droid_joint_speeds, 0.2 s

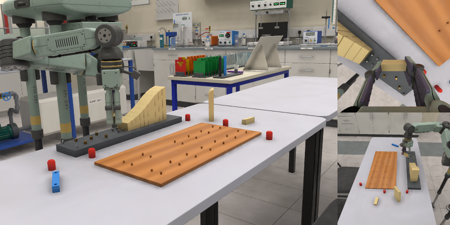R joints 103 100 -75 126 -73 96 -15, 519 -226 842, 1 0 -100, 65 -76 0, 53. Torso joints 550. Base. Camera 1323 -924 1081, -63 75 -22, 77 64 -4

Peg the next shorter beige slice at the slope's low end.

[0.17, -0.05, 0.15, 0.36, 0.10, 0.02, -1.36, 0.67, 0.005, 0.000, 0.000, 0.00]
